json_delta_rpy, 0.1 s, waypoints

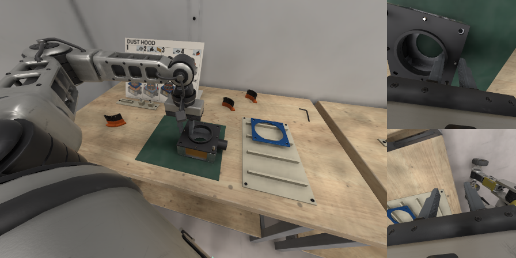R 361 -265 177, 0 0 -100, -94 -34 0, 48. L 356 256 71, 1 0 -100, -34 94 0, 27. Base. Head 35 45. Camera 106 47 402, 58 41 -71, 58 -82 0

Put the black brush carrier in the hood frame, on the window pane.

{"right": {"position": {"x": -0.4, "y": 0.8, "z": 0.4}, "grip": 0.45}, "left": {"rotation": {"roll": -0.2, "pitch": -0.2, "yaw": 0.0}, "grip": 0.38}, "base": {"forward": -0.1, "left": 0.0, "turn_left": 0.0}, "head": {"pan": -0.9, "tilt": 0.0}}
